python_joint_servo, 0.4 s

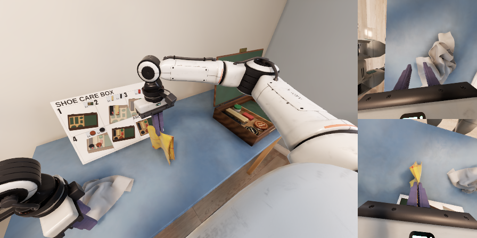R joints 96 36 -89 95 95 -93 -126, 485 -162 159, 1 0 -100, -9 100 0, 3. L joints 112 35 -126 122 -86 61 8, 364 147 57, 0 0 -100, 95 31 0, 40. Torso joints 367. Base. Head -32 40. Camera 142 -45 526, 65 -41 -64, -53 -85 0
right.servo_j([1.670, 0.632, -1.560, 1.654, 1.651, -1.628, -2.204])
right.gripper.move(0.003)
left.servo_j([1.951, 0.602, -2.201, 2.121, -1.497, 1.067, 0.144])
left.gripper.move(0.040)
torso.move(0.367)
base.move(0.000, 0.000, 0.000)
head.move(-0.559, 0.697)

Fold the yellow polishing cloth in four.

right.servo_j([1.675, 0.767, -1.610, 1.663, 1.646, -1.594, -2.333])
right.gripper.move(0.005)
left.servo_j([1.964, 0.608, -2.194, 2.125, -1.482, 1.076, 0.138])
torso.move(0.361)
head.move(-0.556, 0.697)
